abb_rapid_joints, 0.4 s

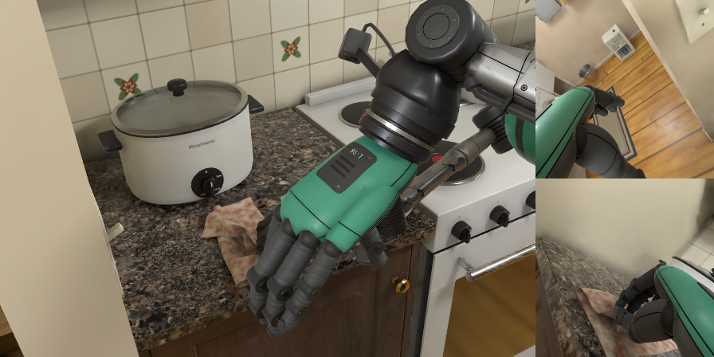R joints -45 42 19 133 -32 -53 83, 377 -461 35, 49 -37 -79, 64 -47 61, 0, tips 17 48 120, 21 61 126, 4 55 124, -12 52 122, -28 54 109. L joints 118 9 -86 84 -102 91 -106, 489 -86 332, 0 0 -100, -100 0 0, 96, tips 15 12 123, 21 -106 124, 4 -106 125, -13 -107 122, -28 -104 102. Torso joints 322. Camera 669 220 669, -34 -77 -54, -90 44 -6
T_ROB_R: MoveAbsJ [-44.8,41.8,19.0,132.5,-31.9,-52.6,82.6], vmax, fine, tool0;
T_ROB_R: g_MoveTo 0.0;
T_ROB_R: Set_thumb [16.7,48.4,120.2];
T_ROB_R: Set_index [21.3,60.5,125.7];
T_ROB_R: Set_middle [4.2,55.0,124.2];
T_ROB_R: Set_ring [-12.5,52.2,122.0];
T_ROB_R: Set_little [-27.6,54.1,109.0];
T_ROB_L: MoveAbsJ [117.6,8.8,-85.8,83.6,-102.3,91.0,-105.8], vmax, fine, tool0;
T_ROB_L: g_MoveTo 96.0;
T_ROB_L: Set_thumb [15.0,12.0,123.1];
T_ROB_L: Set_index [21.1,-105.7,124.2];
T_ROB_L: Set_middle [3.9,-106.2,125.3];
T_ROB_L: Set_ring [-12.6,-106.9,121.5];
T_ROB_L: Set_little [-28.2,-104.4,102.2];
Set_torso [322.1];

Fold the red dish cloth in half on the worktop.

T_ROB_R: MoveAbsJ [-45.6,44.4,21.3,133.7,-22.8,-55.0,79.1], vmax, fine, tool0;
T_ROB_R: Set_thumb [16.2,49.4,119.7];
T_ROB_R: Set_index [20.3,51.5,122.7];
T_ROB_R: Set_middle [4.2,55.0,123.7];
T_ROB_R: Set_ring [-12.5,56.2,122.0];
T_ROB_R: Set_little [-27.6,58.1,109.0];
T_ROB_L: MoveAbsJ [117.6,8.8,-85.8,83.5,-102.3,91.0,-105.9], vmax, fine, tool0;
